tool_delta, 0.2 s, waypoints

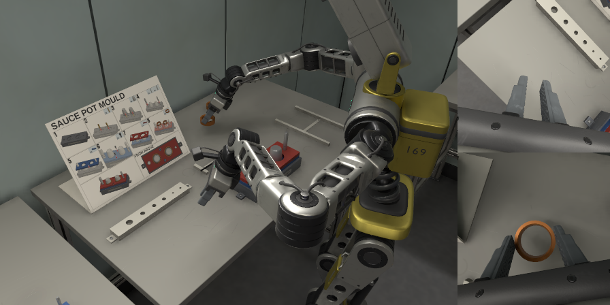R -77 871 1399, -49 86 12, 24 -1 97, 57. L -60 761 825, -47 88 7, 14 0 99, 20. Base. Camera 944, 0 60 80, 100 -1 0

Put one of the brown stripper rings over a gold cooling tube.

R482465463504499495490 L500500500 B500500500
